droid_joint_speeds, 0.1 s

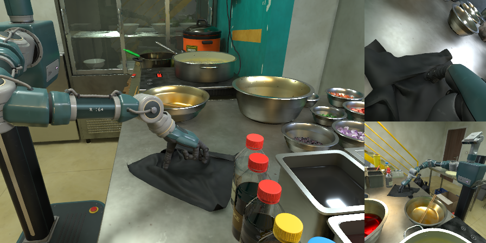R joints 69 75 -83 100 70 -42 19, 553 -344 814, 1 0 -100, 98 21 1, 96, tips 15 -10 124, 24 104 125, 6 109 125, -10 40 66, -22 39 60. Torso joints 614. Camera 473 -988 1253, 10 90 -43, 99 -12 0

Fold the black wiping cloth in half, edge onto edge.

[0.00, 0.00, 0.00, 0.00, 0.00, 0.00, 0.00, 0.00, 0.000, 0.000, 0.000, 0.000, 0.000, 0.000, 0.000, 0.000, 0.000, 0.000, 0.000, 0.000, 0.000, 0.000, 0.000, 0.000]
